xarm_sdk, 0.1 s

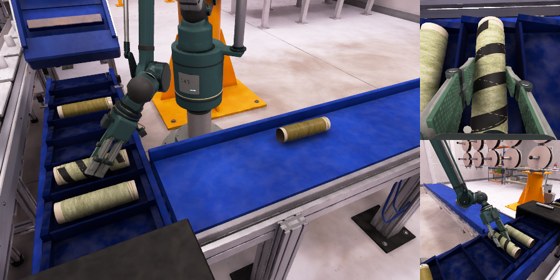R 862 -16 54, 49 -42 -76, -70 -71 -6, 60. Camera 1336 577 684, -73 -27 -62, -36 93 1
arm.set_servo_cartesian([861.8, -16.1, 53.9, -175.4, -39.9, -47.6])
arm.set_gripper_position(309)

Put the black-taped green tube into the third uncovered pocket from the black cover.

arm.set_servo_cartesian([861.6, -16.2, 44.4, -175.4, -39.6, -47.7])
arm.set_gripper_position(252)
